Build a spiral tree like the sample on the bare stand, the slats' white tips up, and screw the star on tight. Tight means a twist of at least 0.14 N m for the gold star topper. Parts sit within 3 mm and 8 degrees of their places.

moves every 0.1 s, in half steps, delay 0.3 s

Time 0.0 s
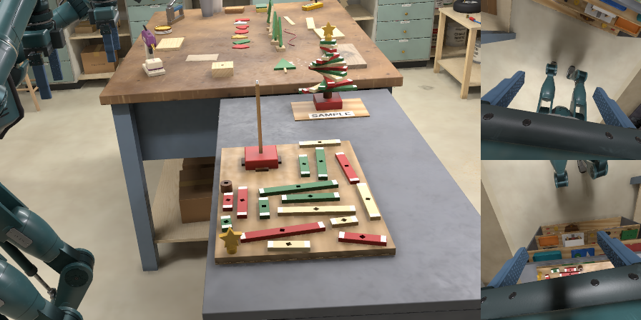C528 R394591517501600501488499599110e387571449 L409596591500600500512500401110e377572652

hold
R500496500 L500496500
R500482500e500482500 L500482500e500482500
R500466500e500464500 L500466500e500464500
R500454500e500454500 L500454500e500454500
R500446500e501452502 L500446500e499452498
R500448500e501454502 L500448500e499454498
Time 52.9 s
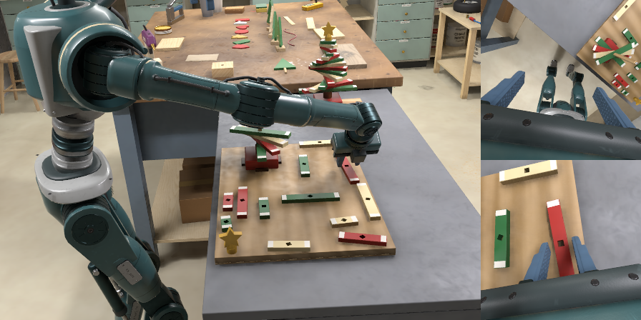C528 R560671555495582557600500509036e502598490 L468574620500600501545500411110e418551666

hold
R500476500
R496448500500496500500
R480430498502486499490
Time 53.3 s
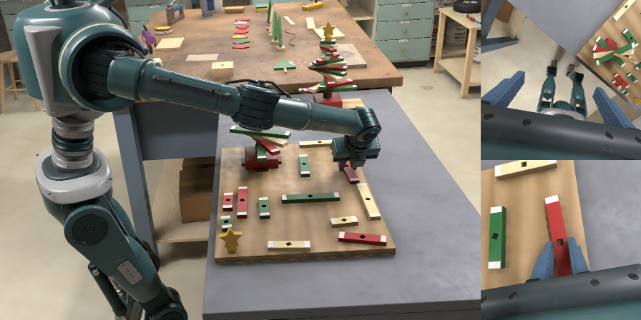C528 R560672555495582557600500509023e502598490 L468574620500600501545500411110e418551666

R462428498501474502500
R454428497501466502500
R449432497500460500500
R448436495500460500500e498468484
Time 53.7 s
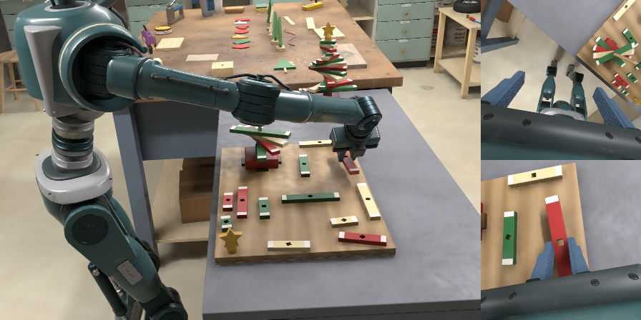C528 R558661555491582556599499516023e502591484 L468574620500600500545500411110e418551666

R449436497501460502500e499464492
R451438496501462502500
R450438494501462502500
R450438494500462500500
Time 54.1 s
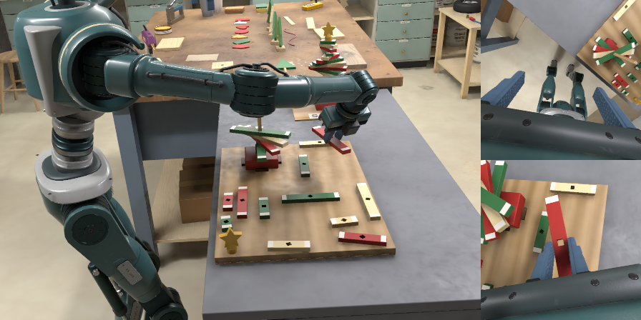C528 R548648554478582552592499540023e502586481 L468574620500600500545500411110e418551666

R450436494500460500500
R450436494500460500500
R450438494501462502500
R454442497499462503500
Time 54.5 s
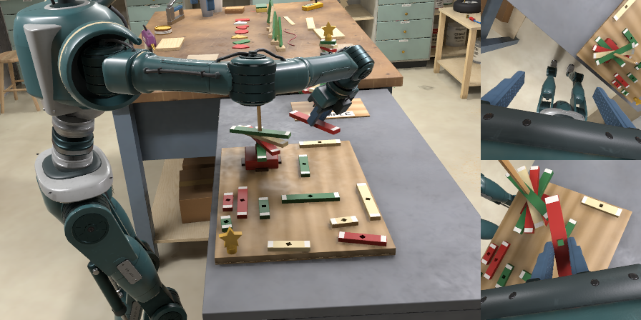C528 R536633553462582543574499567023e501578479 L468574620500600501545500411110e418550666

R456446503498462501500
R457452511500462500500
R457458517500462500500
R461466527500462500500
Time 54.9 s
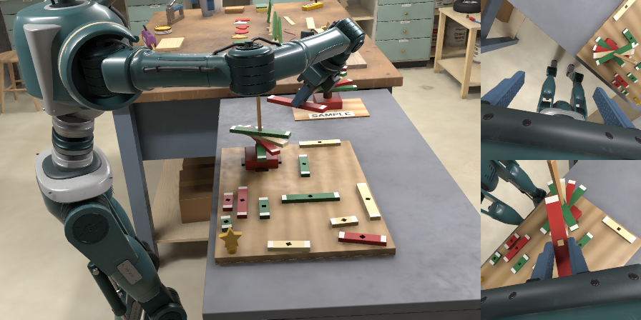C528 R527621552452582532555500583023e502575480 L468574620500600501545500411110e418550666

R466474533501462502500e510480550
R467482541501462502500
R471488544500464500500
R478494541500472500500
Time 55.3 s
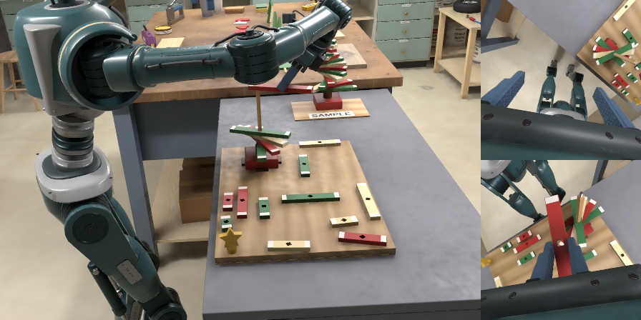C528 R518612555446582517529500596023e503571486 L468574620500600501545500411110e418550666

R486498534500480500500
R492502518500490500500
R496502506500496500500
hold
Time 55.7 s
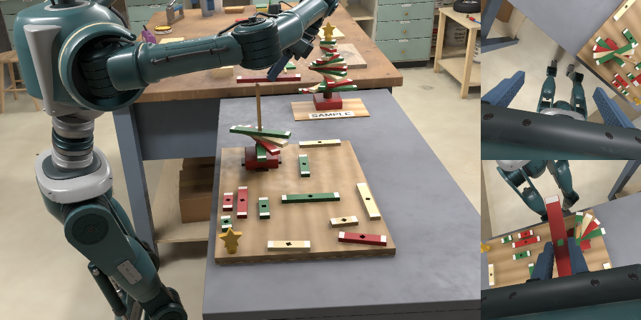C528 R511609565443582501502500600023e505569501 L468574620500600501545500411110e418550666

hold
R488502513
R476504527
R473508530
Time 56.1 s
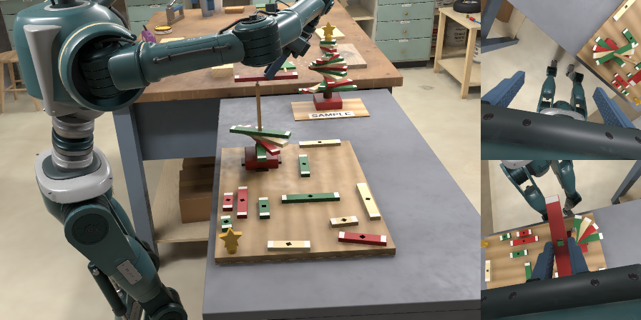C528 R511609567443582499499500600023e505569502 L468574620500600501545500411110e418550666

R478510526
R486516514
R495522504
R500526500
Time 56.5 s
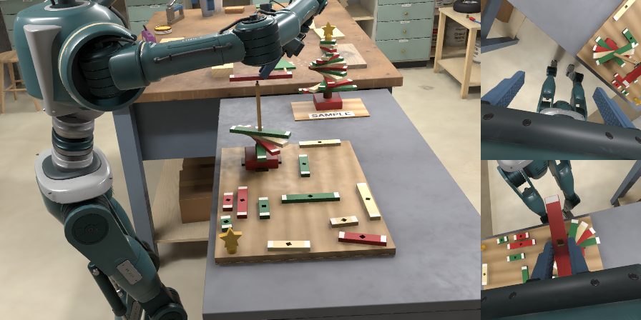C528 R507610571443582499499500600023e505569504 L468574620500600501545500411110e418550666

R502528499
R500542500
R500560500e502520499
R502580499
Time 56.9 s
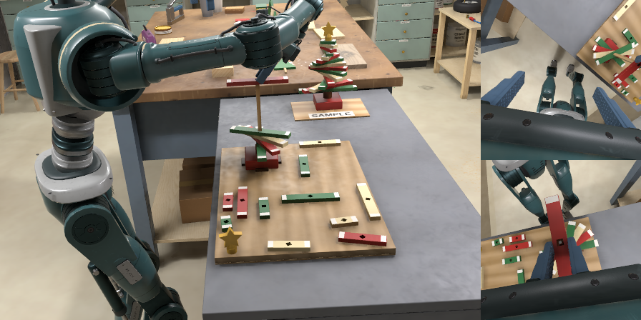C528 R505615573443582499499500600023e506572505 L468574620500600501545500411110e418550666

R501590502
R500592500
R502582499
R500562500
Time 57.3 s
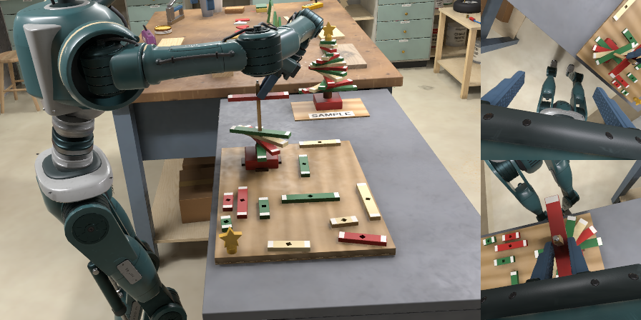C528 R505630573442582499498500600023e506579505 L468574620500600501545500411110e418550666

R500542500
R500522500
R500512500500500500514
R501502502500500500513
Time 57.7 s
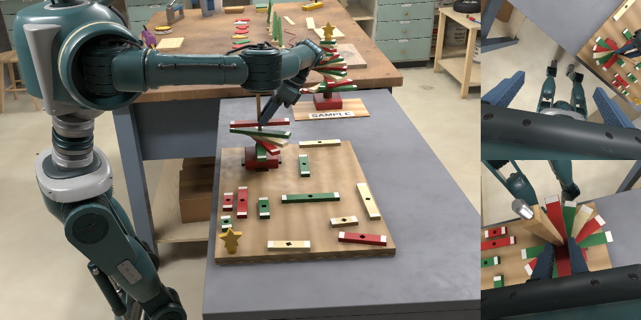C528 R505645573442582499498500600023e506585506 L468574620500600501545500411110e418550666

hold
R500496500
hold
hold
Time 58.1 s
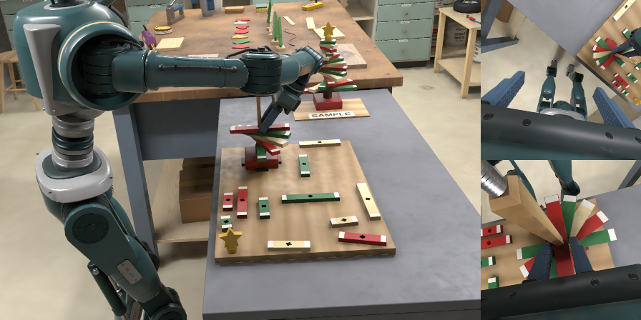C528 R505648573442582499499500600035e505587507 L468574620500600501545500411110e418550666

hold
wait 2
R513480499
R526460496500504500500
R539458480499516498500
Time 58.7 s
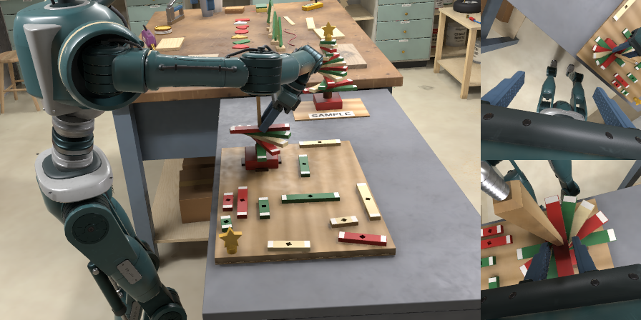C528 R505647573443582499499500600036e505586507 L468574620500600501545500411110e418550666

R547472461498526496500e502478456
R550488452500534496500e500482442
R547500451500536496500
R545506451498536496500
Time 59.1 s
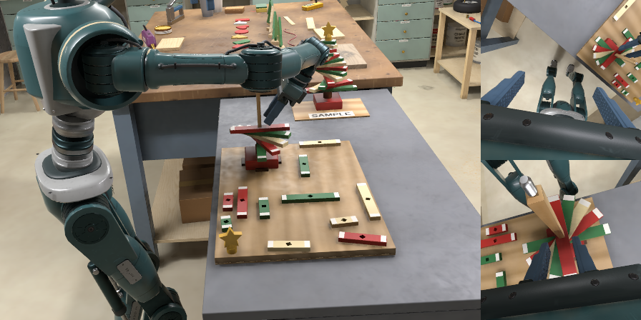C528 R510641572443582502504500600036e506584505 L468574620500600500545500411110e418550666

R546510453498536496500
R546516453498536496500
R545520451498536496500
R545524451498536496500
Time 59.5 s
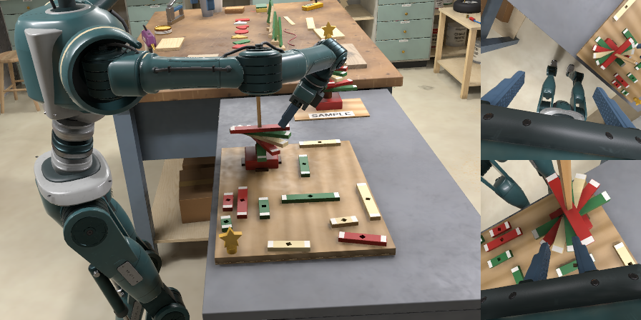C528 R522640560449584517533500595036e504582490 L468574620500600501545500411110e418551666

R544524454497536497500
R546526453497536497500
R546528453497536497500
R545530451497538497500
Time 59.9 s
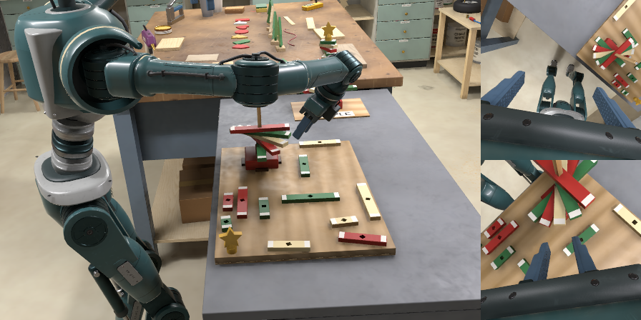C528 R531644551456585528554500584036e502583482 L468574620500600501545500411110e418551666

R545530451497538497500e487502473
R545530451497536497500e490504480
R546528453497536497500e494504485
R546530453497536497500
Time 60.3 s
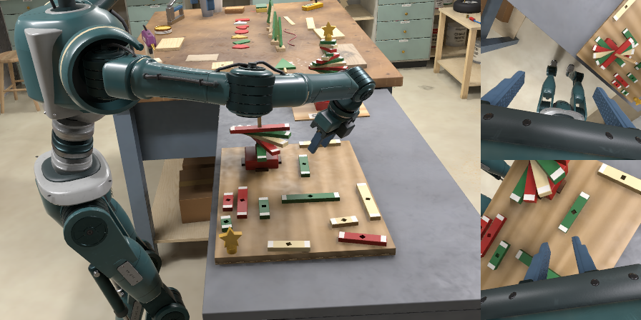C528 R540650540467587537575500566036e500585475 L468574620500600501545500411110e418551666

R547528451497536497500
R546528449495536498500
R545528451495536498500
R547528451495536498500
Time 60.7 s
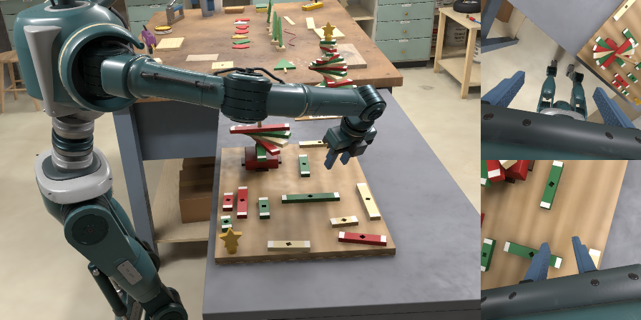C528 R552657528481589542592500540036e498587471 L469574620500600500545500411110e418551666

R545528451497536499500
R536524462497528499500
R524516473497520499500
R512506487
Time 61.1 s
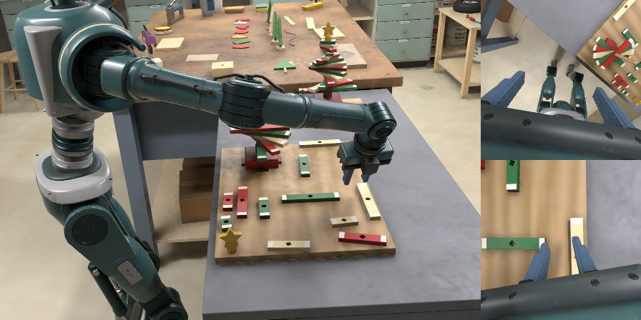C528 R562663517494590543599500514036e497590471 L468574620500600501545500411110e418551666

R504502494
hold
hold
R499520503
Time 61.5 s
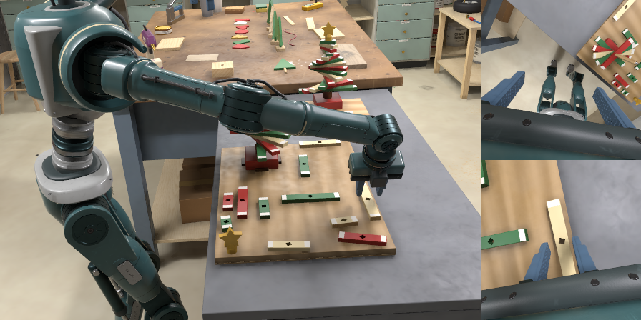C528 R566666512500591542600500501036e497591471 L468574620500600501545500411110e418551666

R500538504500498500500
R500532504
R501514502500498500480
hold
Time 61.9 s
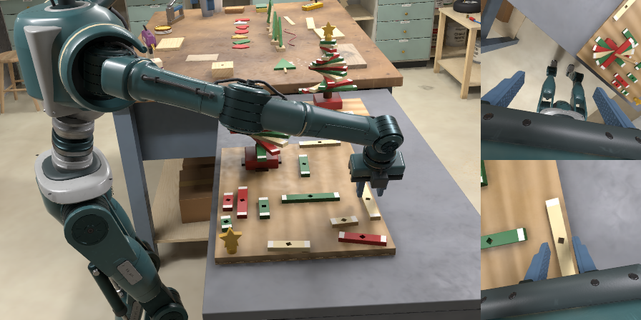C528 R566668512500591542600500502036e498592472 L468574620500600501545500411110e418551666

R500502500
hold
hold
hold
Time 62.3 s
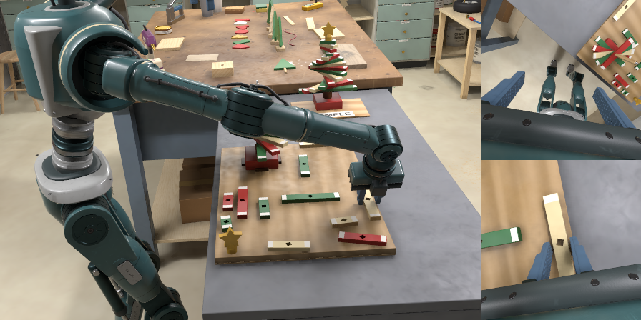C528 R566672513499591542600500503026e498594475 L468574620500600501545500411110e418551666

hold
R498476501500502500490
R493450505500504500500
R477436518500512500500
R456436535498522501500
R442438547499530503500
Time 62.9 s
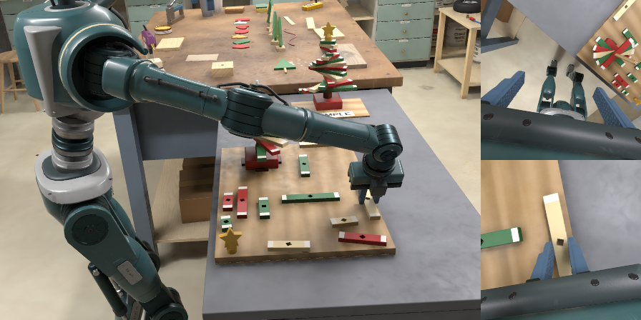C528 R566671513499591542600500503023e498593473 L469574620500600501545500411110e418551666

R433440553501536502500e467456446
R428442557501538502500
R426442558501538502500
R428442557501538502500
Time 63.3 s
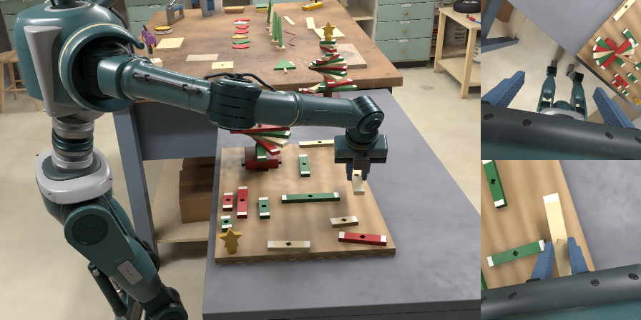C528 R556655521507591541599500484023e490581458 L468574620500600500545500411110e418551666

R431440558501538502500
R430442556499538503500
R428442557498538501500
R430442556500538500500
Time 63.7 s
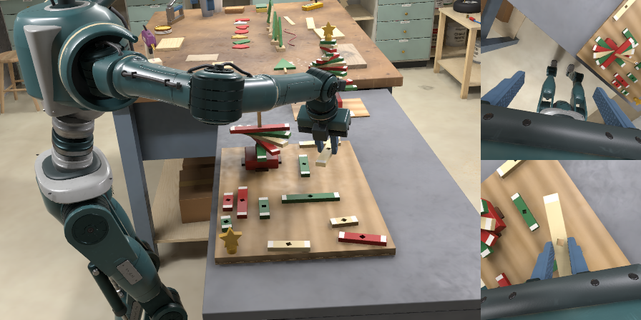C528 R541642533519590538590499457023e486576453 L468574620500600501545500411110e418550666

R429442555500540500500e522464534
R429442555499540503500e531458550
R429440555499540503500
R431440554500538500500
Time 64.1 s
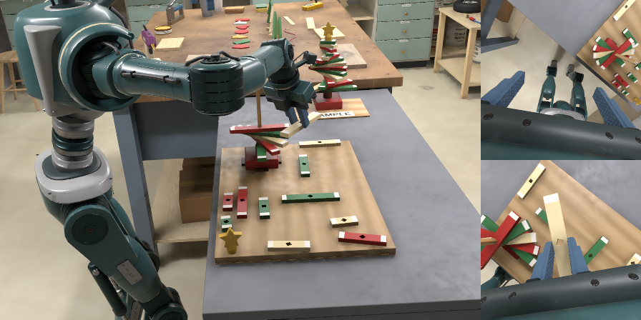C528 R526629546529590532575499434023e489571457 L468574620500600501545500411110e418551666

R432444551500536500500
R440452544500532500500
R457464533500524500500
R477480518500514500500
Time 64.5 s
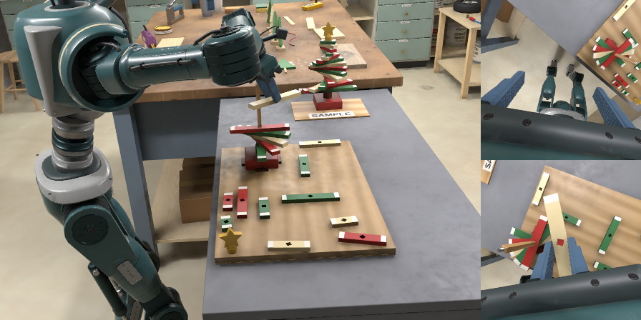C528 R510616558536590522553500415023e496561472 L468574620500600501545501411110e418551666

R492494507
hold
hold
R503500523
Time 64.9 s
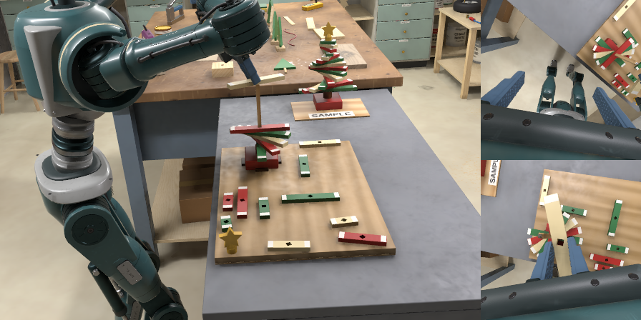C528 R502609564539590517539500408023e498556481 L468574620500600501545500411110e418551666

R505502543
R506506547e510490550
R505510539e507494538
R502518521e506502521
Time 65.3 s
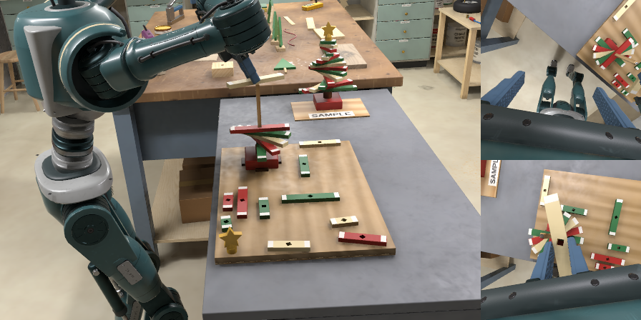C528 R502609567539591517540500408023e500555486 L468574620500600501545501411110e418551666

R500526506
R500530500
R500538500
R502562499
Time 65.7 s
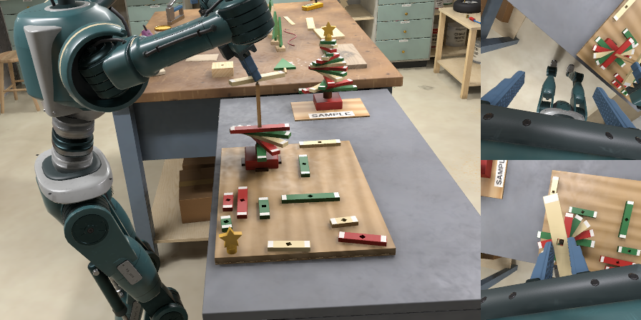C528 R503613573539591517540500408023e501555492 L468574620500600501545500411110e418550666

R502586499
R500598500e512544514
R500598500e512544513
R500576500e508538514
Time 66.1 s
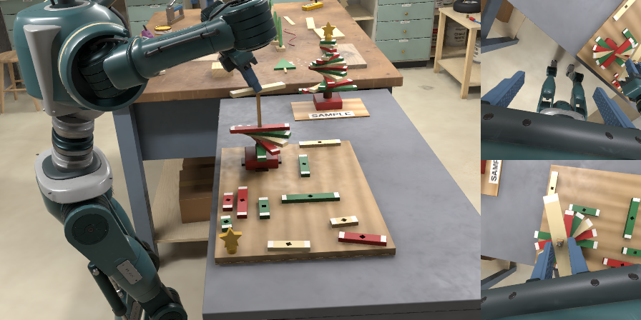C528 R503621573539591517540500408023e502559493 L468574620500600501545500411110e418550666

R500550500
R500528500
R502512499500500500514
R502504499500500500513
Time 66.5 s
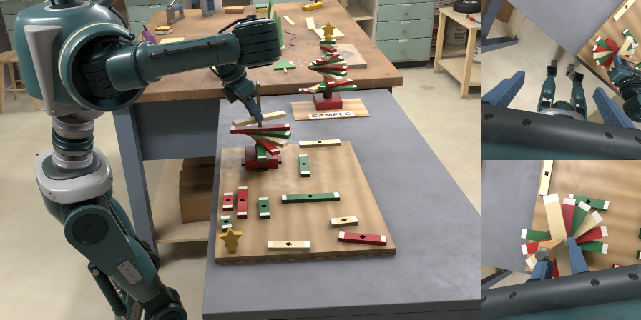C528 R503641573539591517540500408023e505569496 L468574620500600501545500411110e418550666

hold
R500498500
hold
hold
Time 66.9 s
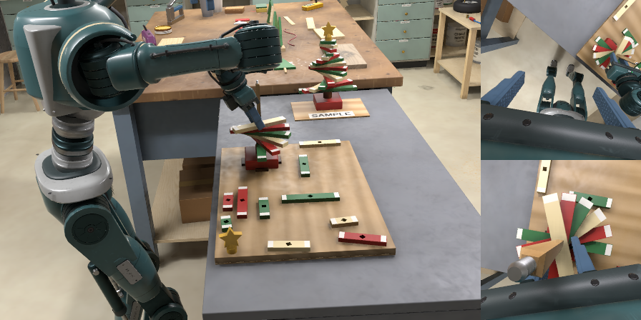C528 R503645573539590517540500408036e505571496 L469574620500600501545500411110e418550666

hold
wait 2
R491478495
R482456483498502501500
R477456453500506500500
